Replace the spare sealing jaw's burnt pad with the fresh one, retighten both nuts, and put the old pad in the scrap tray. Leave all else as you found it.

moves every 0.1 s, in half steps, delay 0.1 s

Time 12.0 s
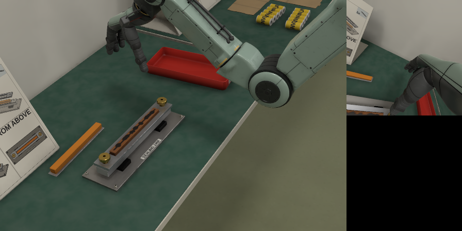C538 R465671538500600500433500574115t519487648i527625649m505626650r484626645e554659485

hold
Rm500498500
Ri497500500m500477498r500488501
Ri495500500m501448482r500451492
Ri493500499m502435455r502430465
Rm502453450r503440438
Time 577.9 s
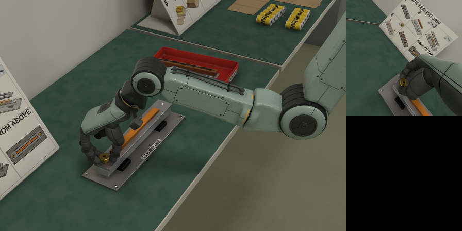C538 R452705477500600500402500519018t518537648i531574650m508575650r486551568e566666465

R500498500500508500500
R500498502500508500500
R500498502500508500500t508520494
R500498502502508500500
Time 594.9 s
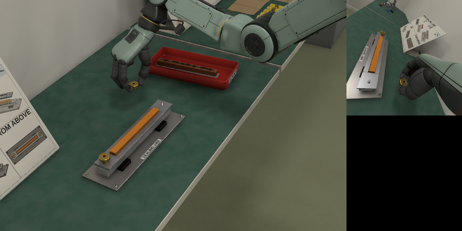C538 R469699548500600501415500448021t520538648i531577649m508577650r486552567e555647507

R536496475
R536498477
R536498477
R536498477
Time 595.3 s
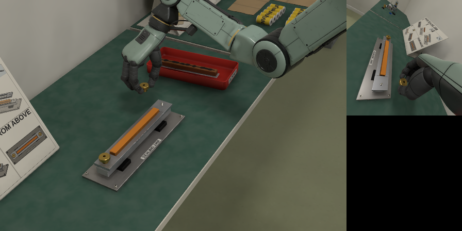C538 R477697542500600501415500448021t520538648i531577649m508577650r487552567e562654502

R536500477
R536502477
R534506479
R523512484
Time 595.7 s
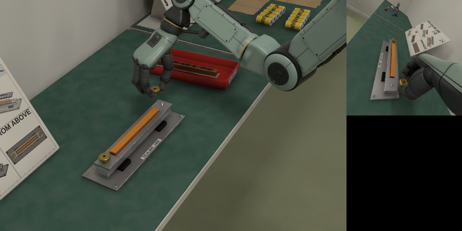C538 R485698537500600501415500448021t520538648i531577649m508577650r486552567e568659497

R513518491
R504516496
R500512500
hold
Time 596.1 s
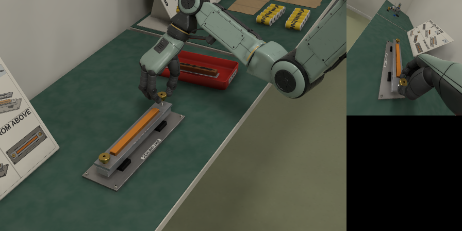C538 R488701535500600500415500448021t520538648i531577649m508577650r486552567e569661495

hold
hold
R502500500
R500502500
R500504500
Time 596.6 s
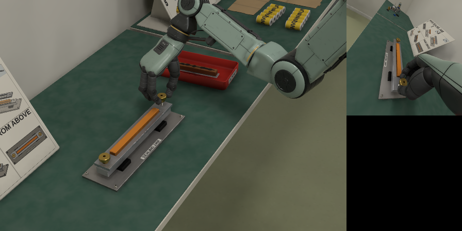C538 R488701535500600500415500448021t520538648i531577649m508577650r486552567e569661495

R500504500
R502504500
hold
R500502500
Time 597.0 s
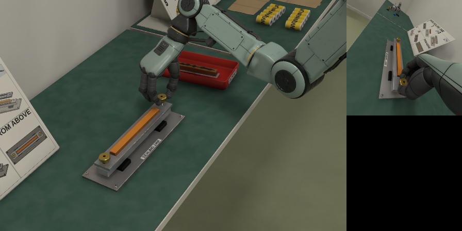C538 R488702535500600500415500448021t520538648i531577649m508577650r486552567e570661495

R500502500
R500502500
R500502498
R500502498t499507499i500498500m500495498
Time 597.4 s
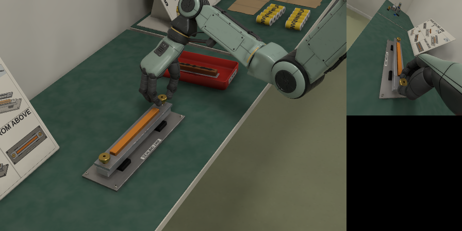C538 R488703535500600500415500448021t520538648i531577649m508577650r486552567e570661495

R500502500
hold
R500504500
hold
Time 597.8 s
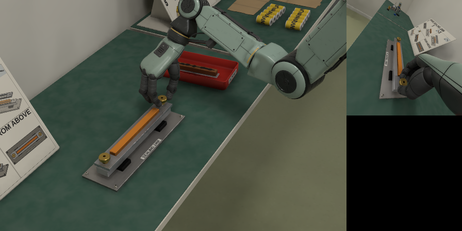C538 R488703535500600500415500448021t520537649i531577650m509577650r486552567e570661495

R500502500
R502502500
hold
R502504500
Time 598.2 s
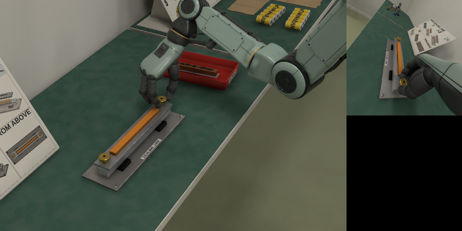C538 R488704535500600500415500448021t519538648i531577650m509578650r487552567e570661495

R500500500
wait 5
R502500500
R502500502500504500500
R502500502500508500500
R502500500500510500500
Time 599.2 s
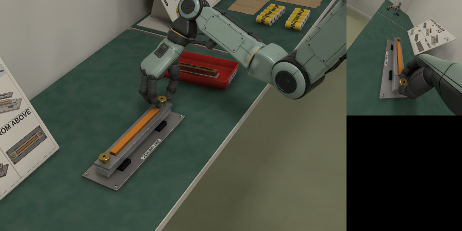C538 R488704535500600500414500450021t519538648i531577650m509578650r486552567e570661494

R502500500500514500500
R500500500500516500500t502506498i499497499
R500500500500520500500
R502502500500522500500
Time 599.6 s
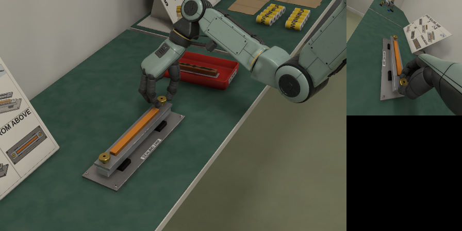C538 R488704535500600500409500459021t520538648i531577650m509578650r486552567e573663492

R502500500500522500500
R502500500500522500500
R502502500500522500500
R502500500500522500500
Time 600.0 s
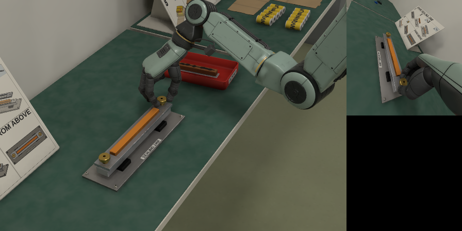C538 R488704535500600500403500476021t520538648i531577650m509578650r487552567e575665488

R502500500502522500500
R502500500502522500500
R502502500500522500500
R502502500500522500500
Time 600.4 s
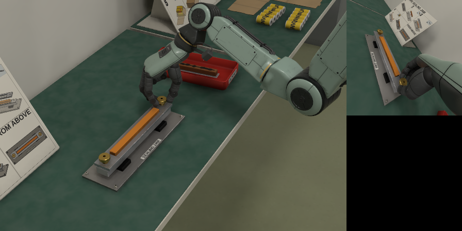C538 R488704535500600500400500492021t520538648i531578650m509578650r486552567e578667484

R500500500500522500500
R500502500500522500500
R502502500500522498500
R502500500500522498500
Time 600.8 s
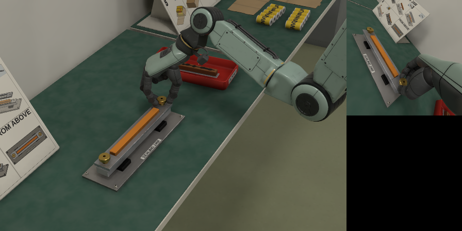C538 R488704535500600500400500509021t521538648i531578650m509578650r487552567e580668481

R502500500500522500500
R502502500500522500500
R500500500502522500500
R500500498502522500500
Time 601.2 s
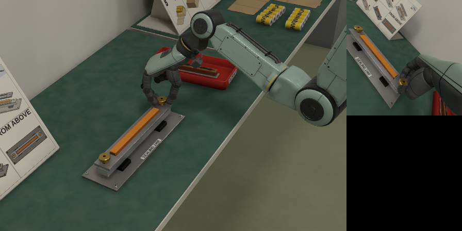C538 R488704535500600500403500526021t521538648i531578650m509577650r486552567e582669478

R500500500500522500500
R500500500500522500500
R500500498500522500500
R500500500500522500500t499506498
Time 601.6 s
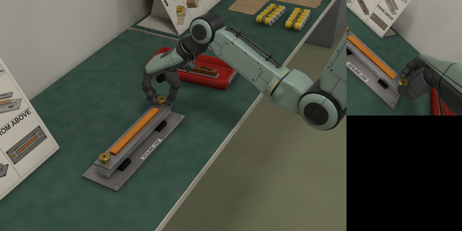C538 R488704535500600500409500542021t521538648i531578650m509577650r486552567e583670476

R500500500500522500500
R500500500500522500500
R500500500500522498500
R502500498500522498500
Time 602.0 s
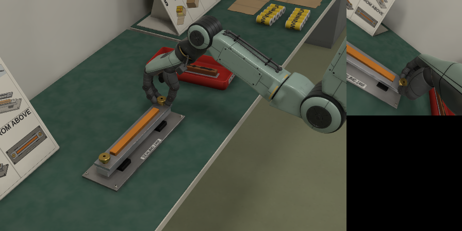C538 R488704535500600500418500557021t520537648i531577650m509577650r486552567e583670474

R502500500500522500500
R502500500500522500500
R500502498502522500500
R500502500500522500500
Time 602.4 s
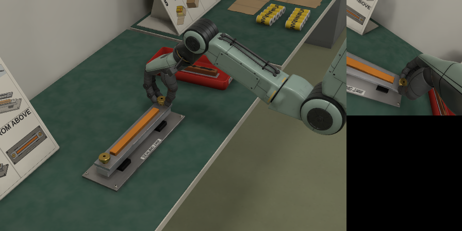C538 R487704534500600500429500570021t520538648i531577650m509577650r487552567e583671473

R500502500500522500500
R500502500500522498500
R500500500500522498500
R500500500500522500500
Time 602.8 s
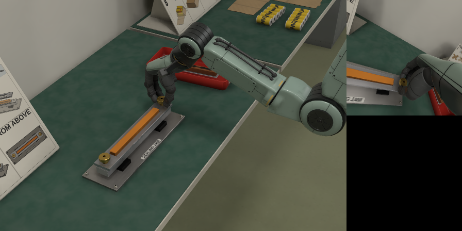C538 R487704534500600500442500581021t520537648i531577650m509577650r486552567e581670472

R502500500500522500500
R500500500500522500500
R500500500500522500500
R502500500500522498500
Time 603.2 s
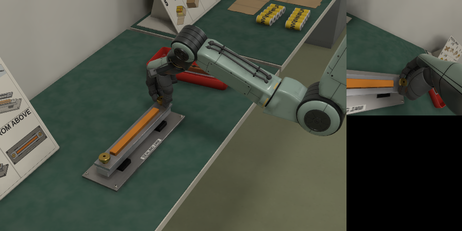C538 R487704534499600500457500590021t520537648i531577650m509577650r486552567e579670472

R502500500500522498500
R500502500500522500500
R500500500500522500500
R502500500500520500500
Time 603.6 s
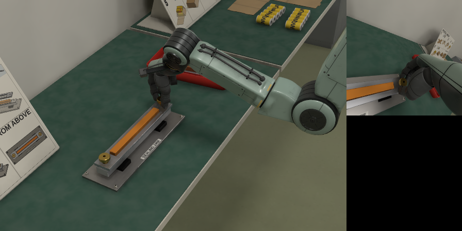C538 R487704534500600500473500596021t520537648i531577650m509577649r486552567e576669472

R500500500500520500500
R500500500500520498500
R500500500500518498500
R500500500500514500500
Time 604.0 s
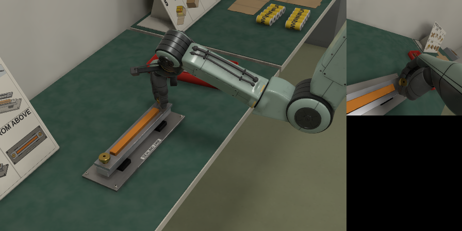C538 R487704534500600500488500599021t520537648i531577650m509577649r486552567e572668473

R502500500500512500500
R502500500498510500500
hold
hold
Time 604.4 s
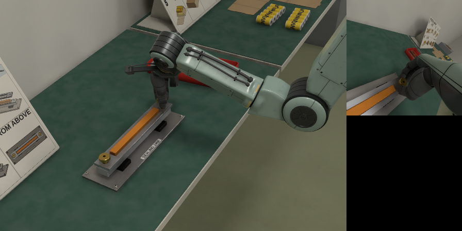C538 R487704534500600500496500600021t520537648i531577650m509577649r486552567e571667473

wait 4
Rt500503499i500499499m500498499
Rt500499500i500499500m500499500
Ri500501500m500501500
R500500500
Rt500499500i500501500m500501500
Ri500501500m500502500
Rt500495500i500505500m500505500
Rt500496500
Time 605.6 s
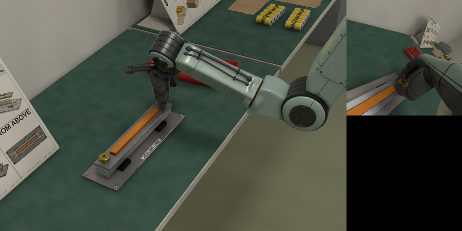C538 R487704534500600500496500600025t520535648i531579650m509579650r486552567e571667473

Rt500496500i500503500m500504500r500499503
Rt500497500r500498506
R500500500500496500500t500498501r500499507
R500498500502490500500t500498501r500499507
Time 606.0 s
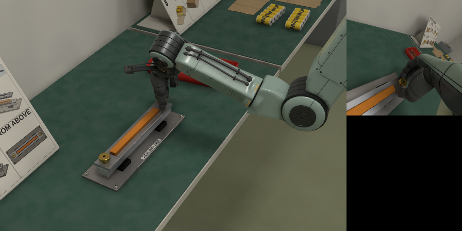C538 R487704534500600500496500600034t520530648i531583650m509584650r487550571e571667473

R502498500502480500500i499501500r500499506
R502500500500470500500t500499500r500498505
R502502502498460500500t500499500m500501500
R500500502500452500500
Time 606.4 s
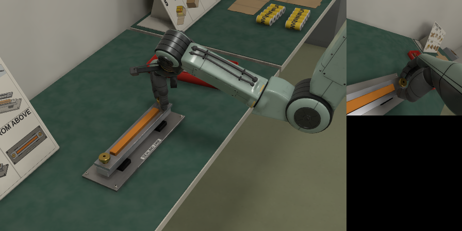C538 R487704534500600500477500597036t519529649i530584650m509584650r487549579e575669472

R500500500500448502500t500499500
R500500500500446502500
R502500500500446502500
R502498502500446502500
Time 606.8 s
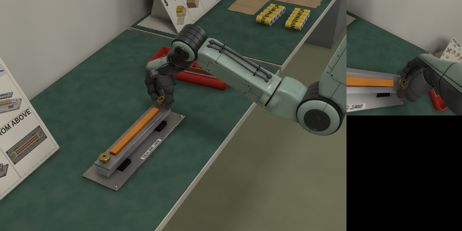C538 R487704534500600500441500581038t519528649i530584650m509585650r487548579e582670473

R502498502500446500500i500501500
R500500502500446500500
R500500502498446500500
R500500502498448500500
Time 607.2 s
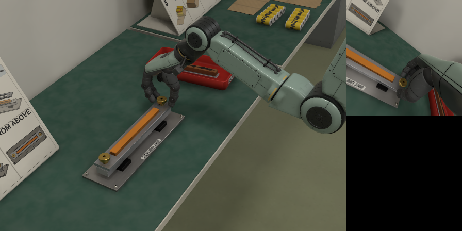C538 R488704535500600501413500550038t519528649i530585650m509585650r487548579e582670476

R500500502500448502500
R502500500500446500500
R500500500498446500500i500499500
R498500500498446500500
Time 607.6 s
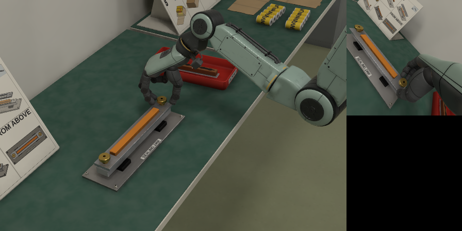C538 R488704535500600501401500510038t519528649i530585650m509585650r487548579e579668482

R500502502500446500500
R500500502500446500500
R500500500498450500500t500501500m500499500
R502502498498458498500i501499500
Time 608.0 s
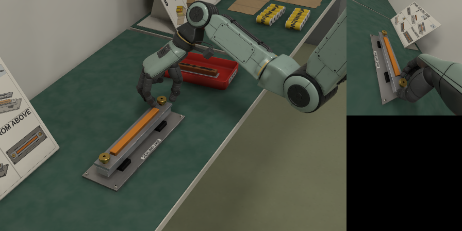C538 R487704536499600501405500470038t519528649i529585650m509585650r487548579e573664491

R502502496498466498500
R504502494498474498500
R507502493498484498500i502497500
R509504491498492498500
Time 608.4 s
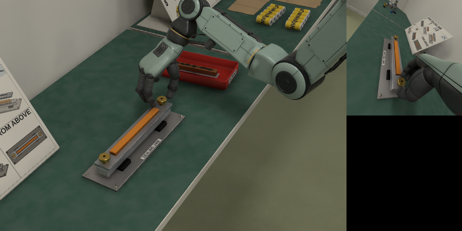C538 R486704537499600501414499449038t519528649i529586650m509584650r487548579e569661495

Ri503496500
R509504489i503495499
hold
R509504489498502496500i503494499
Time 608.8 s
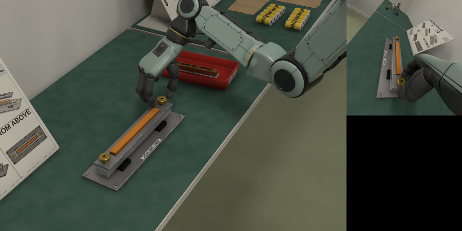C538 R486704537498600501414499448037t519528649i529586650m509584650r487548579e569661496

R509504489498508496500
R509502489498518498500i504494499
R509502489498530498500i504494499
R509502489498536498500
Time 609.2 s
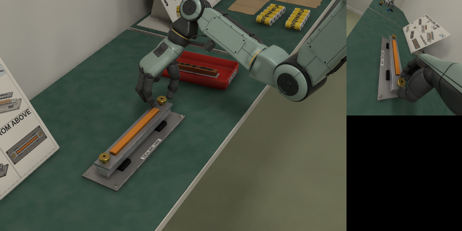C538 R487704537499600501407499462037t519528649i531584650m509584650r487548579e572663492

R507502491498536498500i502494499
R507502493498536498500
R504502494500538498500
R502502496500534500500
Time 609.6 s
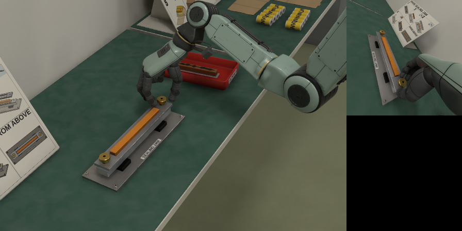C538 R488704535500600500400500490034t519528649i533580649m509584650r487548579e577667486

R500502498500526500500i499501500
R500502500500516500500i498504501
Ri498505501
hold
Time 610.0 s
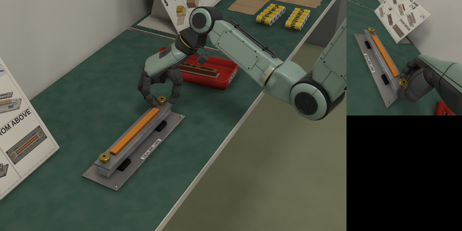C538 R488704535500600500400500503036t519528649i531582650m509584650r487548579e579668483

hold
Rt500502500i500498500
Rt500506499i500496499m499498499r500500499
Rt500503500i500496500m500497500r500500501
Rt500505500i500495500m500494500
R500500498t500507500m500492500r500500501
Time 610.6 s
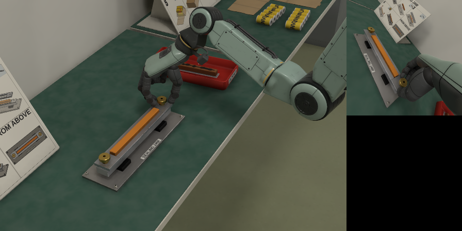C538 R488704535500600500400500503029t519532648i531580650m508581649r487548579e579668483

Rt500504500i500495500m500496500
Rt500500501i500495500m500496500
Rt500501499i499498499m500499499
Rt501507498i499497499m500497499r500500497
Rt501512496i499496498m500496498r500500496
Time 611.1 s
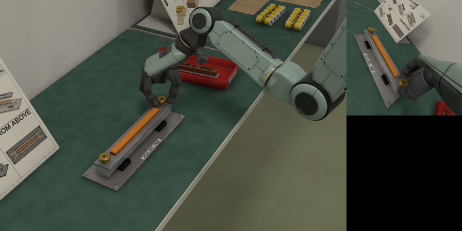C538 R487704535500600500400500503022t519535649i531576650m508576650r487548580e579668483

R500500500500504500500t501507498i500497499m500497499
R500500500500506500500r500500496
R498498500500510500500
R498500500502514500500r500500497
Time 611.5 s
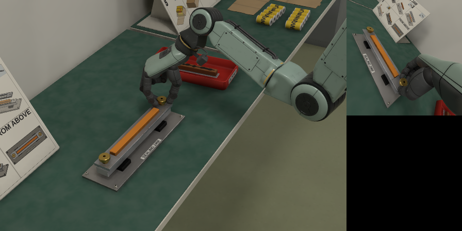C538 R487705535500600500400500507021t519536648i531576650m508576649r487548575e580668482

R500500500502518500500r500501497
R500498500500522500500
R500500500500526500500r500501497
R500500500500528500500
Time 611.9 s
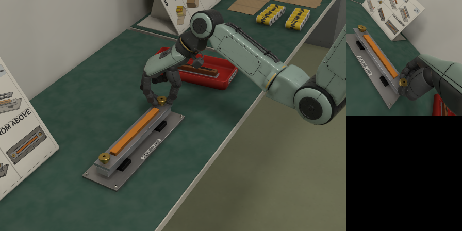C538 R487705535500600500402500522021t519536648i531576650m508576649r487549571e581669479

R500498500500530500500r500501497
R500500500500530500500
R500500500500530500500
R500500500502530500500t502507499r500502499
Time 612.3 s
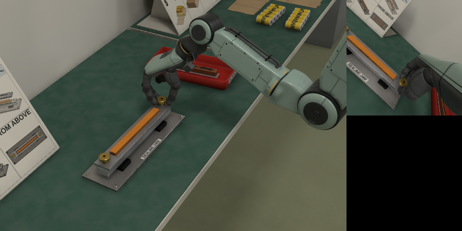C538 R487705535500600500410500543021t519536648i531576650m508576649r487550568e583670476

R500500500502530500500
R500500500500530500500
R498500500500528500500
R498500500500528498500
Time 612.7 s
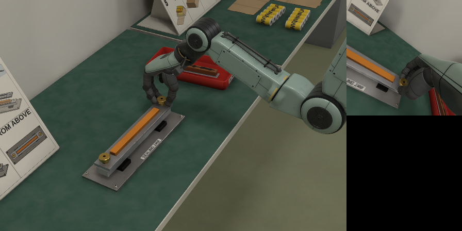C538 R487705535500600500422500563021t519536648i531576650m508576649r487552567e583670473

R500500500500530498500t502509498i499496499m499497499
R500500500500530500500t502510498m499496499
R498500500500530500500t502509498m500497499
R500498502500530500500t502507498
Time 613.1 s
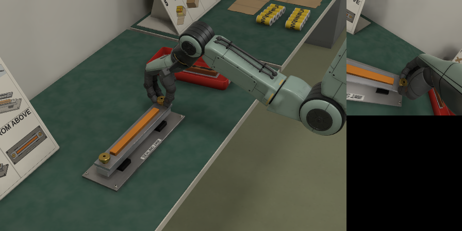C538 R487705535500600500439500579020t519537648i531576650m508575649r487552567e581670472

R500498502502528500500t502508498
R498500502500528498500t502510498m500497499
R498500500500530498500t502509498
R498500502500530500500t502510497
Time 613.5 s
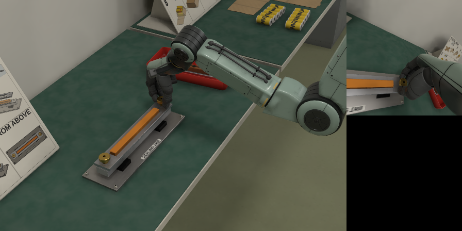C538 R487705535500600500458500591020t519536649i531576650m508575649r487552567e578669472

R498500502500528500500t502511497i499496499
R498500502500526500500
R498500502500524500500
R500500502500520498500
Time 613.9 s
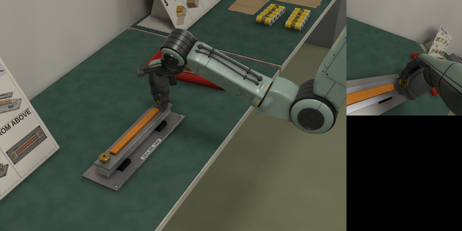C538 R487705535500600500478500598020t519536648i531575650m508575649r487552567e574668473

R500500502500516498500
R500500502500512500500
R500500502500506500500
hold
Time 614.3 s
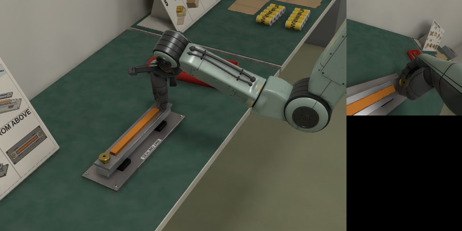C538 R487705535500600500489500599020t519536648i531575650m508575649r487552567e572668473

hold
Rt502506499i500498500m500498500
R500500502500500500500t501500500i500499500m500499500
Rt500499500i500501500m500501500
hold
Rt500500499i500502500m500502500
Rt500500499i500502500m500502500
Rt500496500i500505500m500505500r500500501
Rt501495500i500505500m500506500r500498505
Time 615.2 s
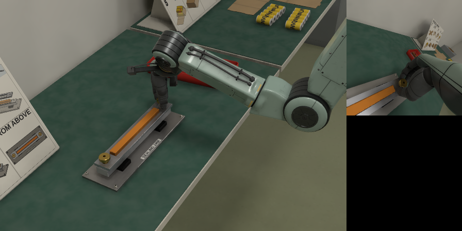C538 R487705535500600500490500599025t518533648i531578650m508577649r487552567e572668473

Ri500504500r500499506
Ri500502500r500499506
R500500498500496500500i500501500r500499506
R500498500500488500500i500501500r500498505
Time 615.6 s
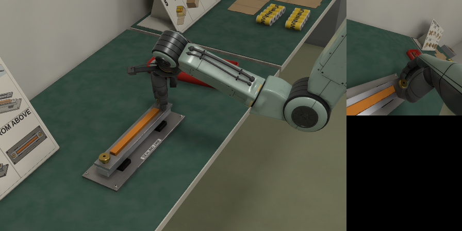C538 R487705535500600500489500599035t519529648i531582650m508583649r487551574e572668473

R500498500500480500500i500501500m500501500r500498504
R500500500500472500500i500501500
R502500502500462500500i500501500m500502500
R502498502500454500500r500500501
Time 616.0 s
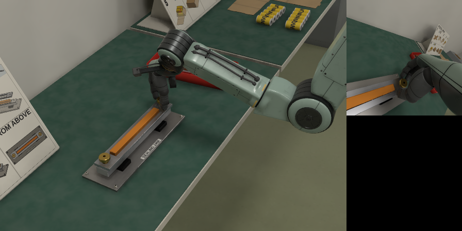C538 R487704535500600500471500596036t519529648i531583650m508583650r487548579e576669472

R502500500500448500500t500499500i500501500
R500500500500448502500
R502500500500448502500
R502498500500448500500
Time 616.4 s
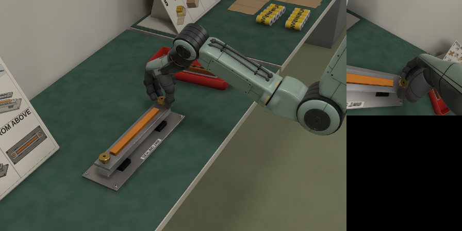C538 R487704535500600501437500578038t519528648i531584650m508585650r487548580e582670473

R500500500498448500500t500501500
R500502500498446502500t501505500i500498500m500498500r500500498
R500502502500446502500t500500501i499500500m499500500r500500501
R500500502500448500500t500503500i500498500m500498500r500500499
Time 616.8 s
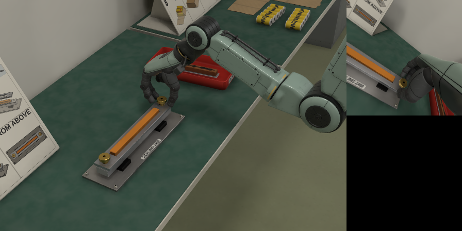C538 R487705535500600500411500546034t520530648i531584650m508584650r487548579e582670476

R502500500498452500500t500498500i500500501m500499500r500500501
R502500500498460500500t500499500i501500500
R500500500500468500500
R500498500500476500500m500501500
